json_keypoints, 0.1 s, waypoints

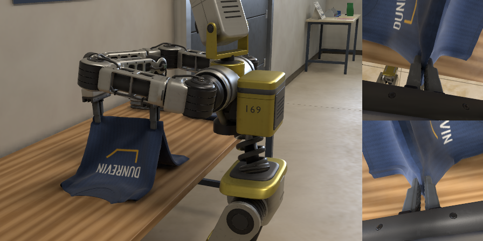R 530 -27 985, -4 -1 -100, 3 100 -1, 8. L 303 -22 989, 4 0 -100, -3 -100 0, 7. Base. Camera -386 1328 1457, 38 -88 -29, -92 -40 -1
{"right": {"points": [535.3, -26.6, 1104.7, 529.9, -41.4, 984.9, 530.7, -13.0, 984.7]}, "left": {"points": [298.3, -21.4, 1108.5, 302.1, -35.2, 988.6, 303.0, -8.1, 988.6]}, "base": [0.0, 0.0, 0.000]}

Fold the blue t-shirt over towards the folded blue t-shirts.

{"right": {"points": [535.3, -27.6, 1115.7, 529.9, -41.2, 995.8, 530.7, -13.3, 995.9]}, "left": {"points": [297.7, -21.3, 1118.5, 302.2, -33.7, 998.6, 302.9, -9.7, 998.5]}, "base": [-0.5, -0.1, 0.000]}
